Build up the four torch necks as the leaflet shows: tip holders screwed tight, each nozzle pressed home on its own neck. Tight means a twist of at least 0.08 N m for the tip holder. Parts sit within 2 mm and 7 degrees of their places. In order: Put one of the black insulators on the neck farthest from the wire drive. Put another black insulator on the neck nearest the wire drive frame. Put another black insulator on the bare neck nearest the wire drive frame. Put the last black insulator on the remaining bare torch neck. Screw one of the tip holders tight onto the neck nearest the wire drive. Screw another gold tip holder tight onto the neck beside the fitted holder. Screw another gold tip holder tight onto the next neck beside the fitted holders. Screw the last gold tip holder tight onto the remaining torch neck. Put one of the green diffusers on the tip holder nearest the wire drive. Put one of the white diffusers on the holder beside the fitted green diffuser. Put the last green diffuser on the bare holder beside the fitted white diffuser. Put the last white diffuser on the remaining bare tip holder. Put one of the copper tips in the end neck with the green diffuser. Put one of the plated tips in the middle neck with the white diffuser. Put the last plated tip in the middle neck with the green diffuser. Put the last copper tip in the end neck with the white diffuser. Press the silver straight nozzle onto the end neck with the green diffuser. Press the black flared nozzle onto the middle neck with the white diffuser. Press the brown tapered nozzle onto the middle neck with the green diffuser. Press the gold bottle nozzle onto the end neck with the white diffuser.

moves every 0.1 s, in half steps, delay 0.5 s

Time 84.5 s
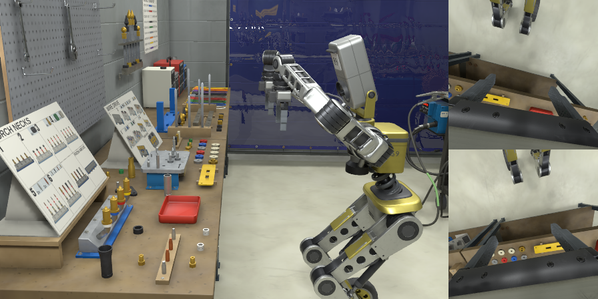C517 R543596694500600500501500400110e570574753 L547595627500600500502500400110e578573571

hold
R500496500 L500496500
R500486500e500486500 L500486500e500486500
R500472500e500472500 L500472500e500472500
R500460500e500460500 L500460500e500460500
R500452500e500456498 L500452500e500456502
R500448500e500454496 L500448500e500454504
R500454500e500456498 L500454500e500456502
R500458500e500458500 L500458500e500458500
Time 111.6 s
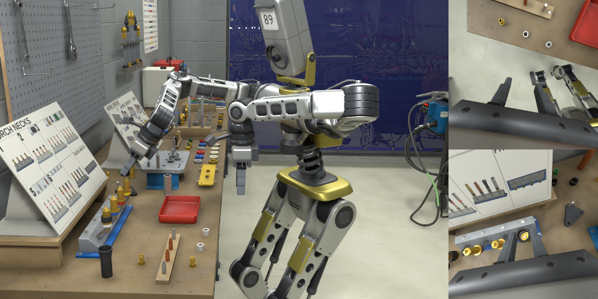C517 R418621577442582504507500600028e455561645 L508614525500600500498500600047e573548494

R498536500
R498530500
R498522502
R498516502
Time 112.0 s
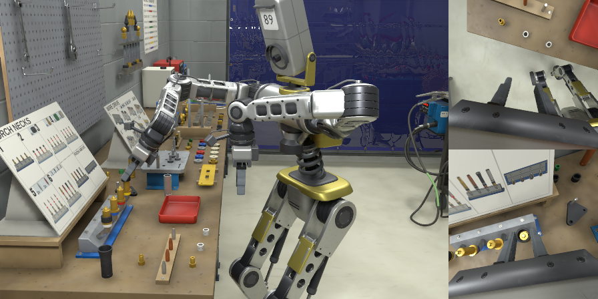C517 R418626577442582504507500600028e455564644 L508614525499600500498500600047e573548494

hold
hold
hold
R498504500500500500519
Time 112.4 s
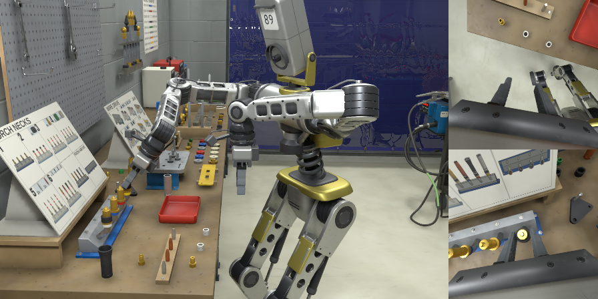C517 R418633577443582504507500600028e455568643 L508614525500600500498500600047e573548494

hold
R500502500
hold
R502488500 L500500500
R500470500
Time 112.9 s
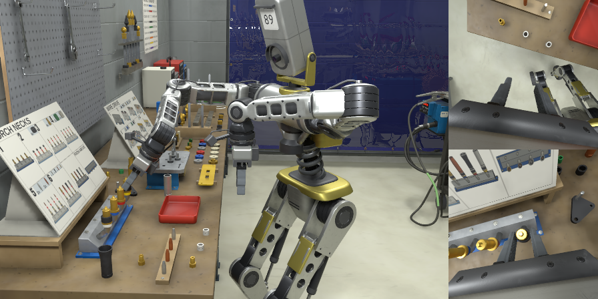C517 R418633577442582504507500600040e454568643 L508614525500600500498500600047e573548494

R497448508
R492428524500498498500
R483438549500498496500
R471472578500498494500e495478578
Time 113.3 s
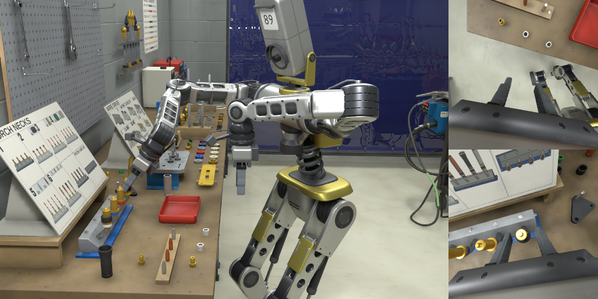C517 R418633577442582504507500600047e454568644 L508614525500600500498500600047e573548494

R464502598500498494500
R461512604500498494500
R461512602500496494500
R463512602500496494500
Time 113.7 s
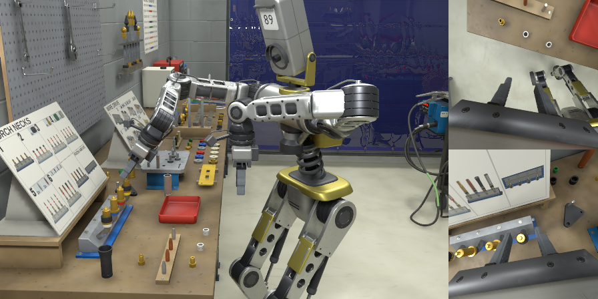C517 R416620582443582503506500600047e454561651 L508614525500600500498500600047e573548494

R461512602500498494500
R456516599498498494500e519510575
R446524593498498494500e516512557
R433530582500498494500e512516537
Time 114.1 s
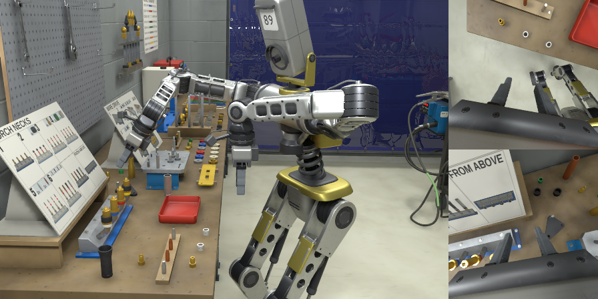C517 R408622603447585502504500600047e454562671 L508614525500600500498500600047e573548494

R422536567500496494500e501520510
R415540551500496494500
R419552537500498496500
R432568522500498496500
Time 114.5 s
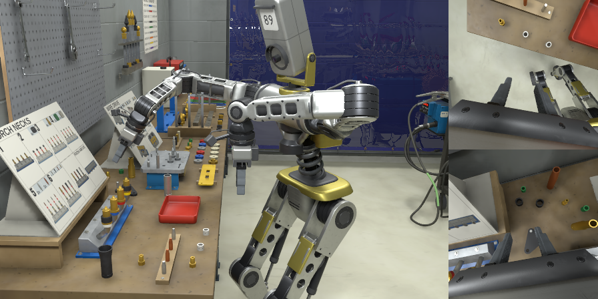C517 R398625624451587500502501600047e457564687 L508614525500600500498500600047e573548494

R455572511500498496500
R480562503500498498500
R496542500
R500522498500500500500
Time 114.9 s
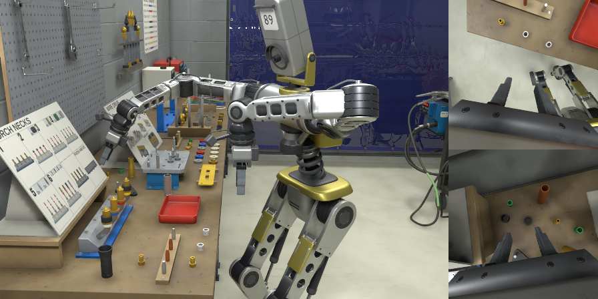C517 R381634635455589500500500600047e456569685 L508614525500600500498500600047e573548494

R500508498
hold
hold
hold
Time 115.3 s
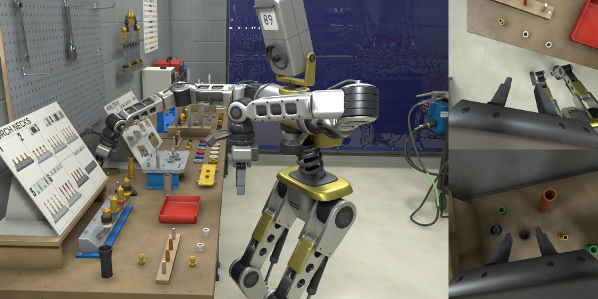C517 R375646637457590499499500600047e454576679 L508614525500600500498500600047e573548494

R502518500
R502534500
R502536500
R500524498
R500514500
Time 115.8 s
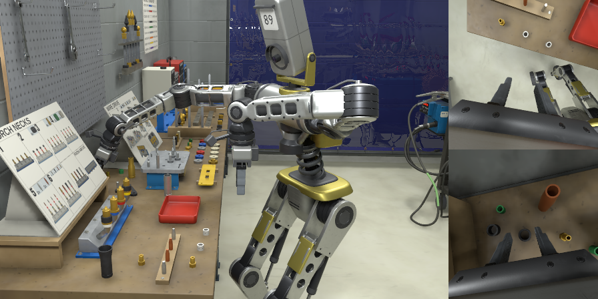C517 R375648637457590499499500600047e454577678 L508614525500600500498500600047e573548494

hold
R500500500
R500500500500500500472
hold
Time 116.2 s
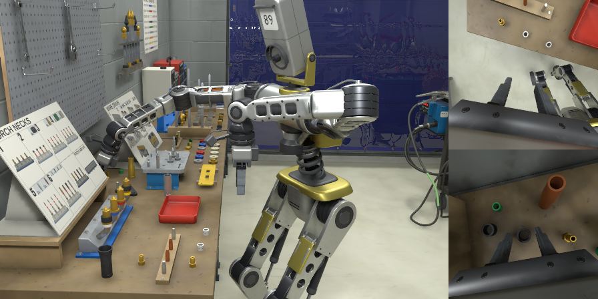C517 R376654637457590499499500600047e454580677 L508614525500600500498500600047e573548494

R500500500
hold
R500496500
R500482500
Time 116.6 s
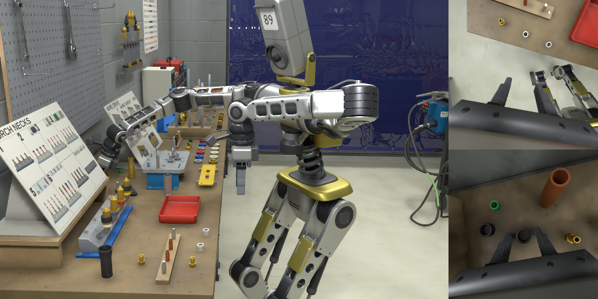C517 R376655637457590499499500600045e454580677 L508614525500600500498500600047e573548494

R504464496
R519448489
R531442482
R531454484
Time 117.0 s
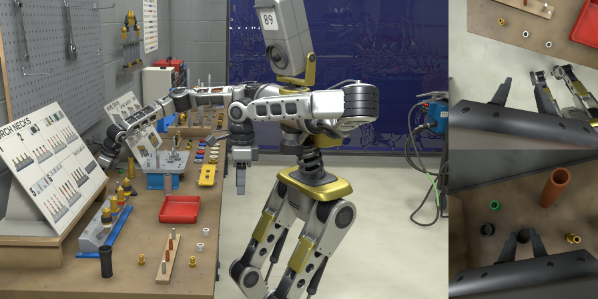C517 R376655637457590499499500600027e454580677 L508614525500600500498500600047e573548494

R523472487
R510490495
hold
R502500498
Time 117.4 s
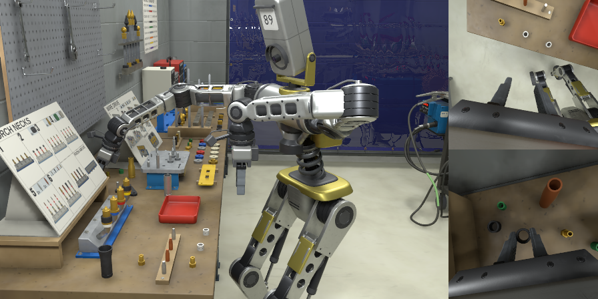C517 R379645635457590499499500600027e455575681 L508614525500600500498500600047e573548494

hold
hold
R515490491
R531476480e503480508
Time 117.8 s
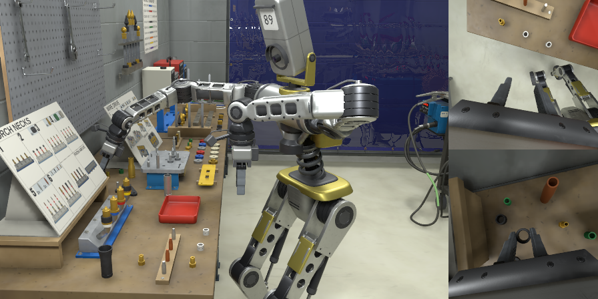C517 R382641633457590499499500600027e455573683 L508614525500600500498500600047e573548494

R551462461e504472506
R564454446e500470496
R569452430
R567454422
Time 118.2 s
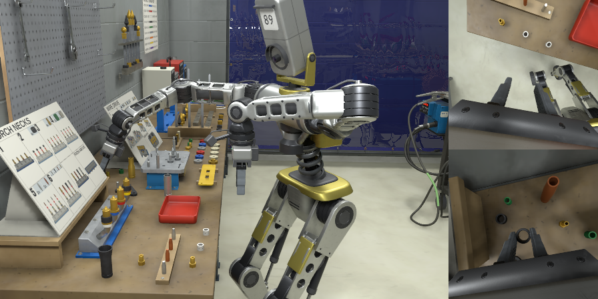C517 R383641633457590499499500600027e455573683 L508614525500600500498500600047e573548494

R560460414
R550462407
R541468398
R533472394e494480411
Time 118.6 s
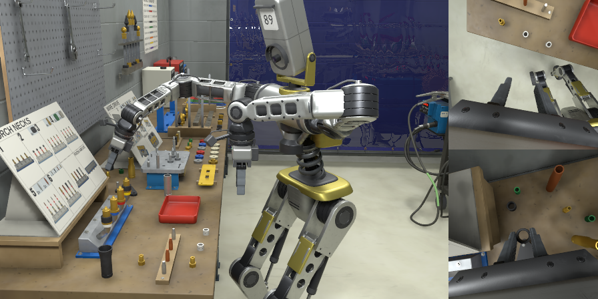C517 R396631622457590499499500600027e456566683 L508614525500600500498500600047e573548494

R529478392
R525478391
R523482391
R521482391
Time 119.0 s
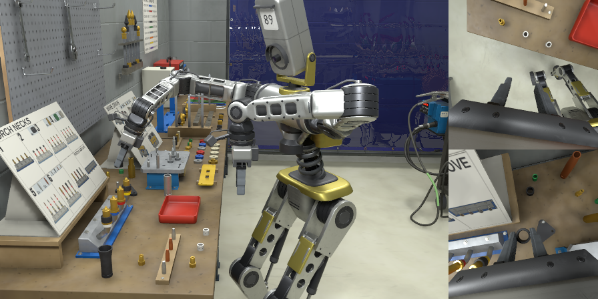C517 R407623602457590499499500600027e453563670 L508614525500600500498500600047e573548494

R521484393
R520488401
R515508429
R506526462
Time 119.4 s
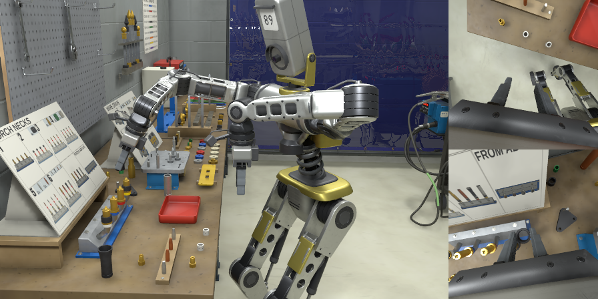C517 R413619579457590500499500600027e454561649 L508614525500600500498500600047e573548494

R499526488
R498514496
R500506500
hold
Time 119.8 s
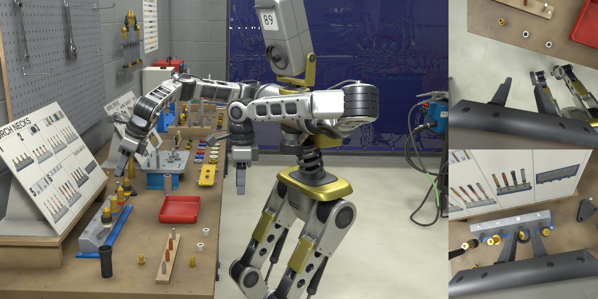C517 R418617559457590500499500600027e461562628 L508614525500600500498500600047e573548494

R500502502
hold
hold
R502512502
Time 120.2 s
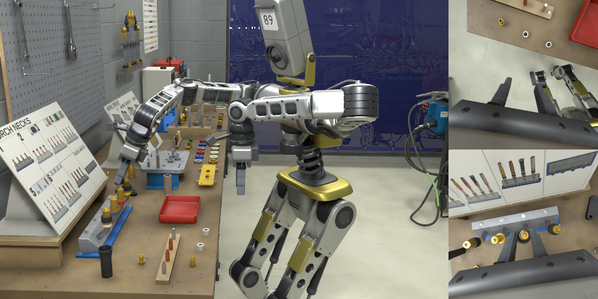C517 R418621557457590499499500600027e461565627 L508614525500600500498500600047e573548494

R502522502
R502524500
R500522500
R500524500
R500528502
